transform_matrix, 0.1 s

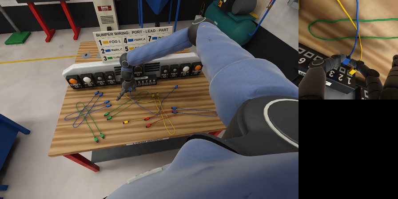R 829 -275 909, 26 -9 -96, -7 99 -11, 66, tips 0 -19 176, 15 126 155, -15 13 178. Base. Head -30 53. Camera 123 -45 1749, 52 -31 -80, -51 -86 0
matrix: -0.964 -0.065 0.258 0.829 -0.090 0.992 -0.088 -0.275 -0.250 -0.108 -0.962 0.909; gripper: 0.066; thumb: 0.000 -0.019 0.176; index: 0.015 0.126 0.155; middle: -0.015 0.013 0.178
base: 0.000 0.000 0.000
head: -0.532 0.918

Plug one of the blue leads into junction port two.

matrix: -0.961 -0.054 0.271 0.831 -0.083 0.992 -0.096 -0.281 -0.263 -0.115 -0.958 0.903; gripper: 0.051; thumb: 0.000 -0.012 0.174; middle: -0.015 0.001 0.173
